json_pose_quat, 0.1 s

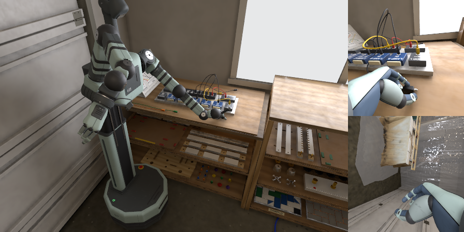R 352 -531 527, -55 -32 -77, 51 -86 0, 11, tips 13 22 104, 13 56 105, 6 37 62, -8 34 55. L 549 436 32, 47 45 -76, 69 -73 0, 11, tips 13 -22 104, 12 -56 105, 6 -37 62, -8 -34 55. Base. Camera 864 -879 996, -39 71 -58, 89 46 -3
{"right": {"position": [0.352, -0.531, 0.527], "rotation": [0.089, 0.908, 0.247, -0.327], "gripper": 0.011, "thumb": [0.013, 0.022, 0.104], "index": [0.013, 0.056, 0.105], "middle": [0.006, 0.037, 0.062], "ring": [-0.008, 0.034, 0.055]}, "left": {"position": [0.549, 0.436, 0.032], "rotation": [0.130, -0.872, -0.347, -0.321], "gripper": 0.011, "thumb": [0.013, -0.022, 0.104], "index": [0.012, -0.056, 0.105], "middle": [0.006, -0.037, 0.062], "ring": [-0.008, -0.034, 0.055]}, "base": [0.000, 0.000, 0.000]}

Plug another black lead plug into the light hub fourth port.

{"right": {"position": [0.353, -0.531, 0.527]}, "left": {"position": [0.549, 0.433, 0.030], "rotation": [0.125, -0.874, -0.347, -0.317], "gripper": 0.009, "thumb": [0.012, -0.023, 0.104], "index": [0.011, -0.052, 0.104], "middle": [0.006, -0.036, 0.062]}}
